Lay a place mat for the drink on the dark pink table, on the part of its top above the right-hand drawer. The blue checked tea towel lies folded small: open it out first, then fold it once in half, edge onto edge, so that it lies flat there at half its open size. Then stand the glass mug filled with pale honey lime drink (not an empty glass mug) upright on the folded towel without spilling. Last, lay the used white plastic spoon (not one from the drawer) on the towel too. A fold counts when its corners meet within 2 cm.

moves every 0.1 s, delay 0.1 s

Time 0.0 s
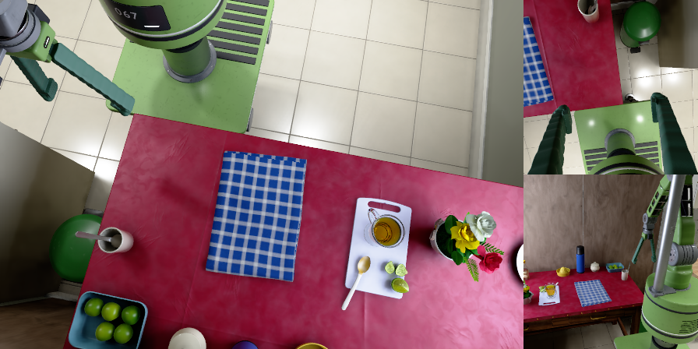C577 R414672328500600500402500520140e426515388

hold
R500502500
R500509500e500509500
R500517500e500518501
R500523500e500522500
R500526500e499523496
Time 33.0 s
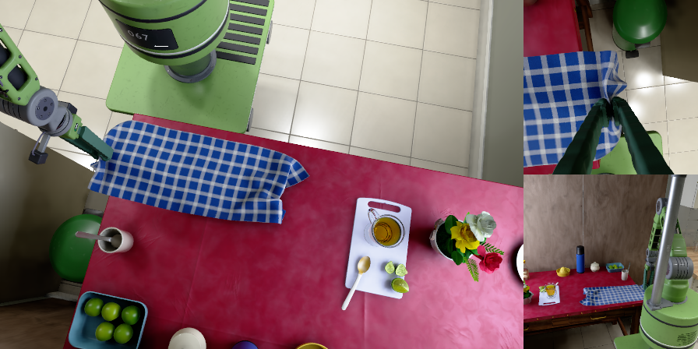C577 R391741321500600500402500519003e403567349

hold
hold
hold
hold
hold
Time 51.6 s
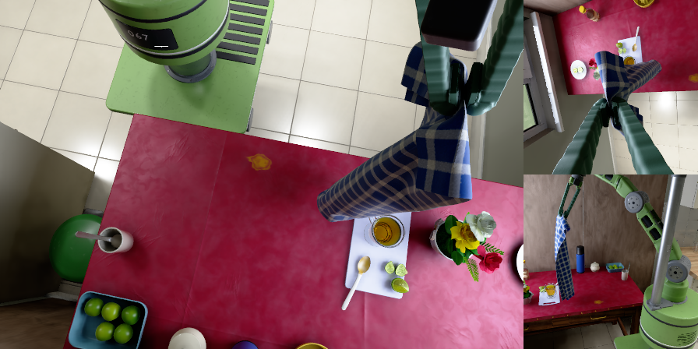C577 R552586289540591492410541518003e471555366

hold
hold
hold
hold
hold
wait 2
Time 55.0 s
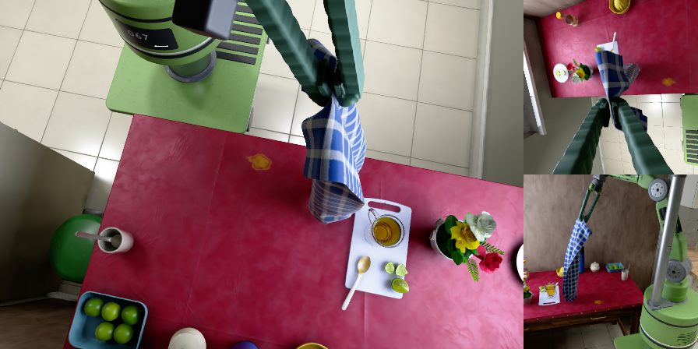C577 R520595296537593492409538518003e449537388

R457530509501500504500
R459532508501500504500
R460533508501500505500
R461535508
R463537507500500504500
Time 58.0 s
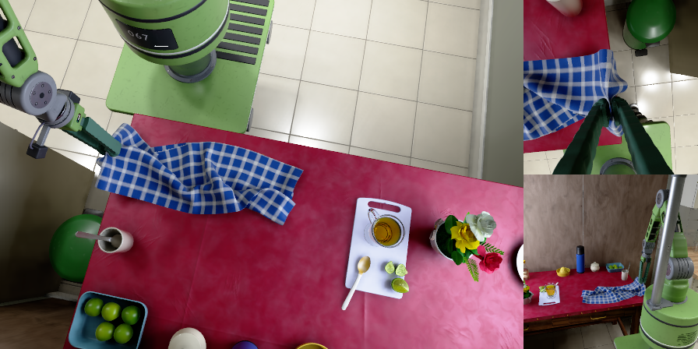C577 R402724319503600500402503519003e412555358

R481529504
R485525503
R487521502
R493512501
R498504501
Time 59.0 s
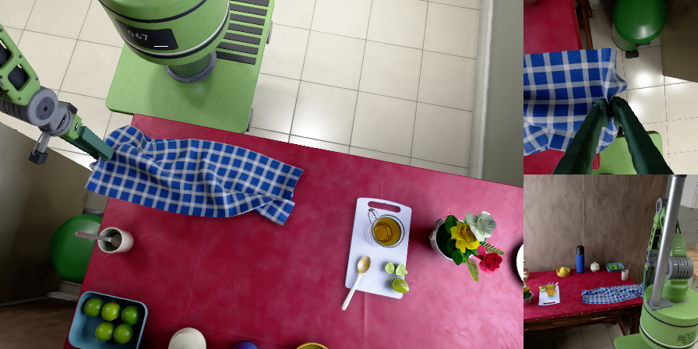C577 R391741321500600500402500519003e403567349

hold
hold
hold
hold
hold
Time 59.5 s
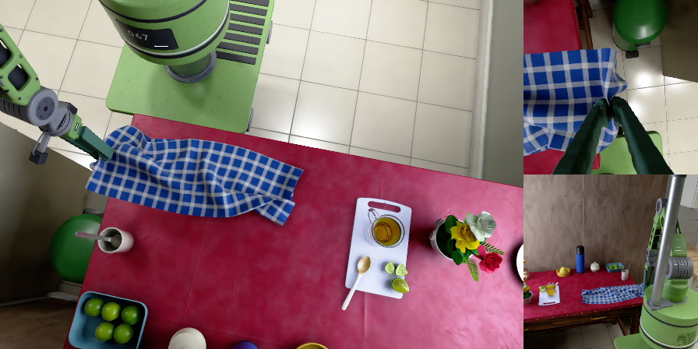C577 R391741321500600500402500519003e403567349

hold
hold
hold
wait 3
R489500502
R477500505
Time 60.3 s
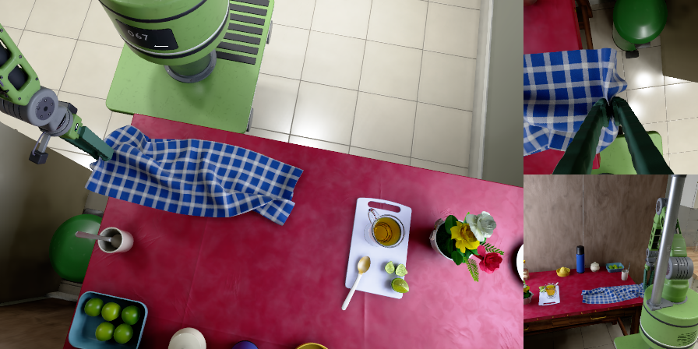C577 R391741321500600500402500519003e403567349

R470500506
R468500506
R471500506
R476500505500500501522
R486500503
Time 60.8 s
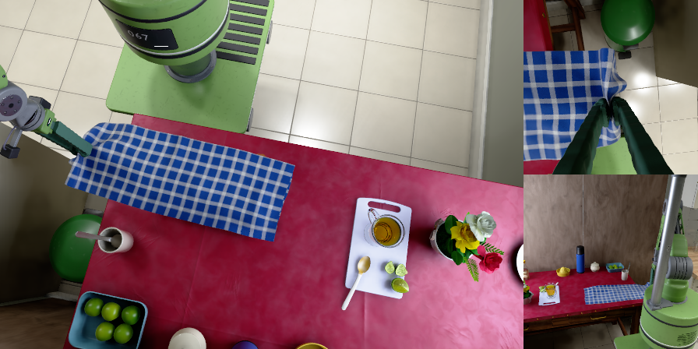C577 R375741324501600500402501519003e393568353

hold
hold
hold
hold
R501497500
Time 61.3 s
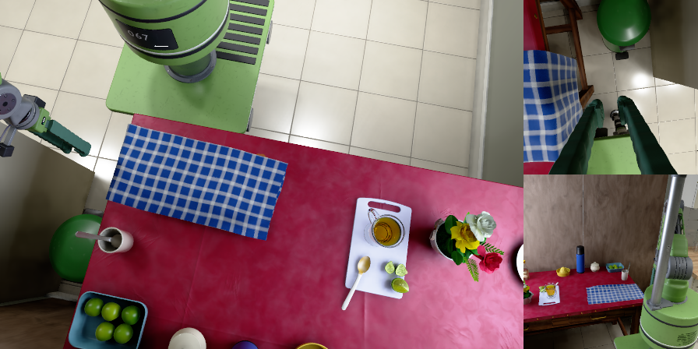C577 R373741324500600499402500520025e391568354

R504486499
R508473498500500500525
R517466497500497500500
R527468495501493500500
R537479491501488500500
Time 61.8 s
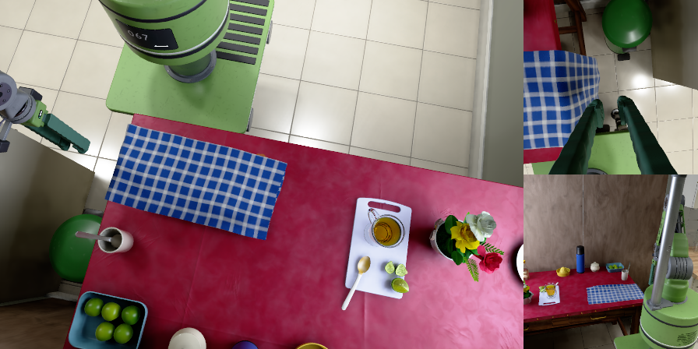C577 R379729323499600499401500516025e397560359

R544490489500483499500
R547495488500481499500
R548496488500481499500
R548497488500482499500
R548497488500482499500
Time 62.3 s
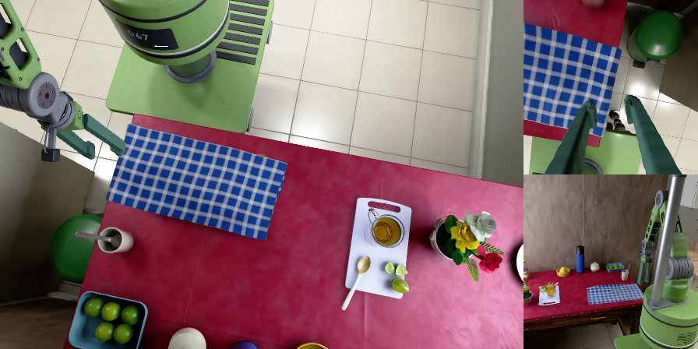C577 R403724317499600499401499484050e414554358

R548497488500481499500
R548497488500481498500
R548497488500481498500
R548496488500482499500
R548497488500482499500
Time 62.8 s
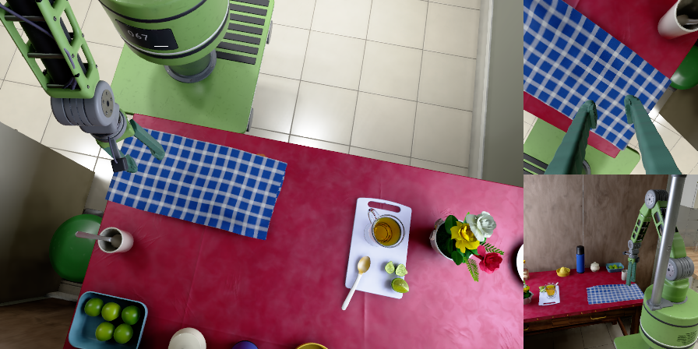C577 R430722311499600500413499450050e430554356

R548498488500481498500
R547498489500481498500
R547498488500482499500
R547499488500482499500
R546500488500481498500
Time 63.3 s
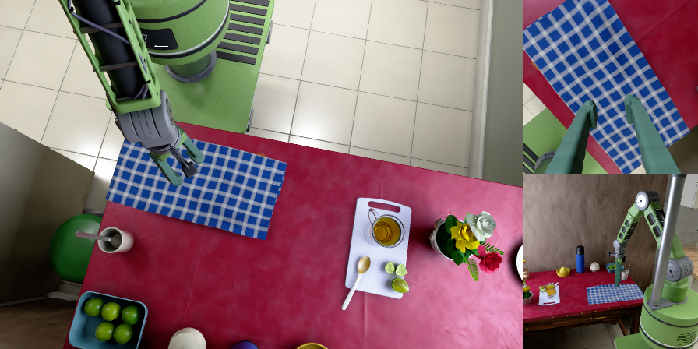C577 R456721304498600500436499423050e445556355

R546500488500481498500
R546500488500482499500
R546500488500482499500
R544501489500482499500
R537500490500485499500
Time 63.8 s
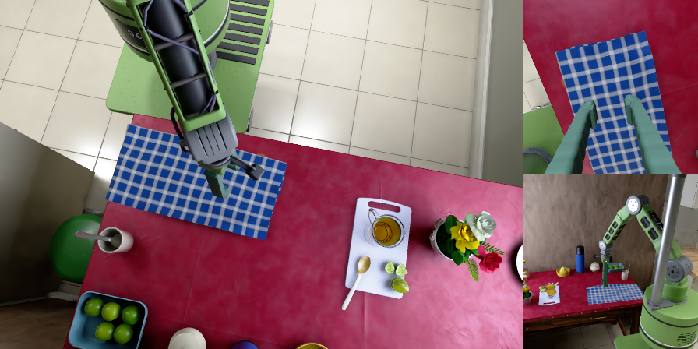C577 R481720297499600500467500406050e459561353

R528500493499489499500
R514500496
R504500499500498498500
hold
hold
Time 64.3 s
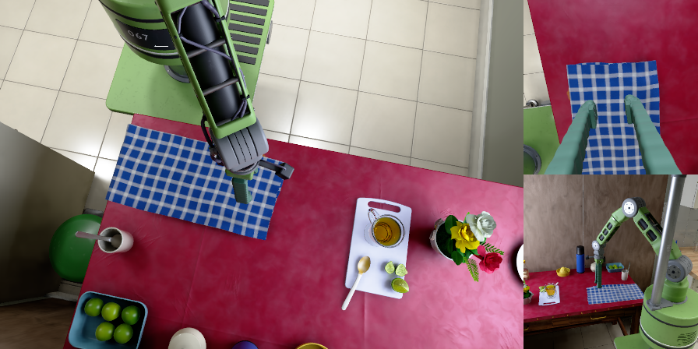C577 R491721295500600500481500402050e466565352

R504506498500501500540
R507512496500501500540
R509515495500500500540
R509515496499500500540
R509515496499500500540
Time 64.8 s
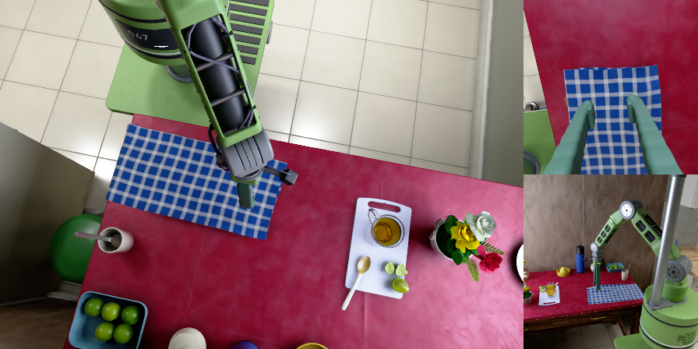C577 R494726293500600500480500402062e468568349

R509515495500500500540
R509514495500500500540
R509515496499500499540
R508515496499500499540
R508515495500500500538
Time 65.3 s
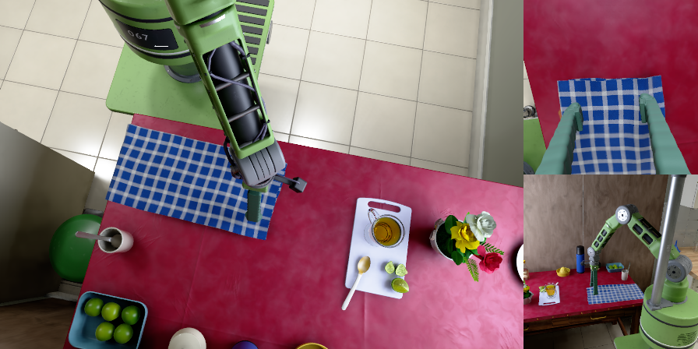C577 R499734291500600500480500402106e472576346

R506516496
R504516497
R502516499
R501515500
R500512500
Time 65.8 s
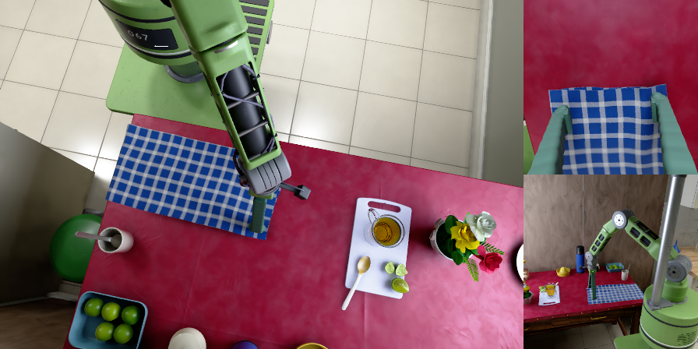C577 R502743289499600500480500402140e475583342

R500506500
R500504500
R500504500
hold
R500504501
hold
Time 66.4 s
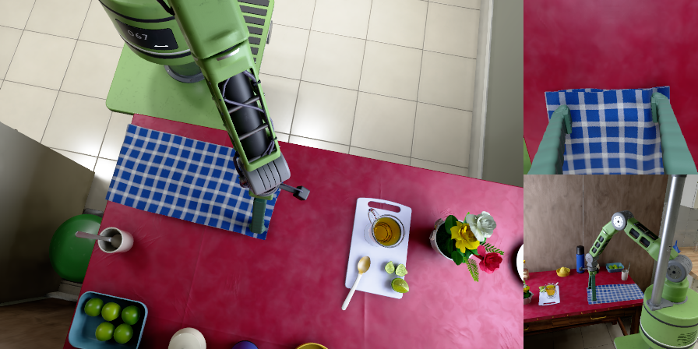C577 R502745289500600500480500402140e475585341

hold
R500504500500500500500
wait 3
R508504500
R518503499500499500500
R525502499
R528502499
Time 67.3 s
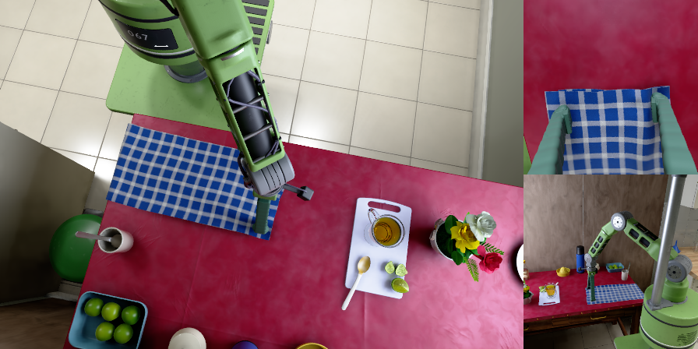C577 R505745289500600500481500402140e477586341

R528502499
R527502499500499500500
R527502498
R527502498
R527502499500499499500
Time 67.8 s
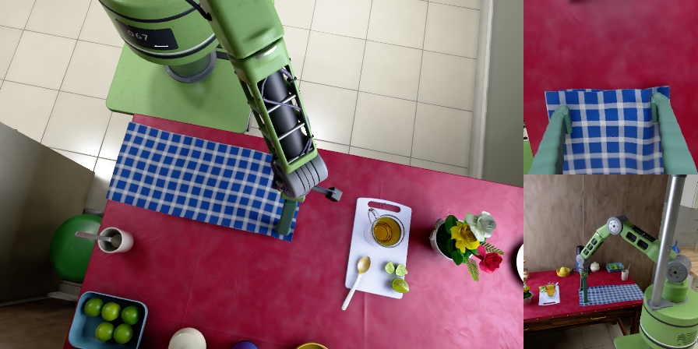C577 R520745288499600500482500402140e485592343

R527502499
R527502498500499500500
R528502499
R528503499
R527503499500499499500
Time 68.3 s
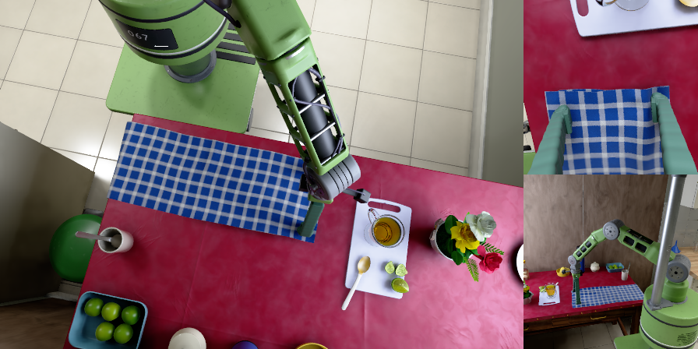C577 R534745287499600500484500401140e492598344

R527503498
R527502499
R527502499500499500500
R526502499
R519503499
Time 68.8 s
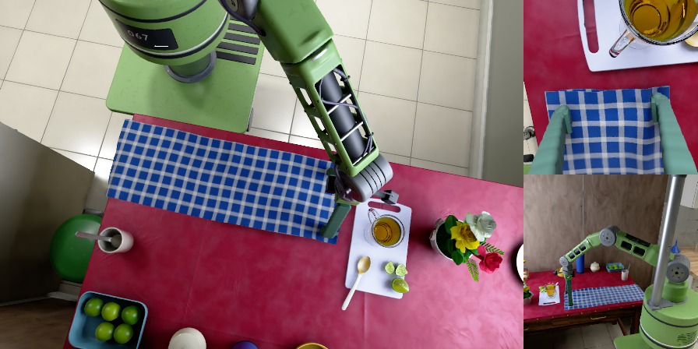C577 R549745286499600500485500401140e498607346

R509502500
hold
hold
R499489500500500499478
R498473500
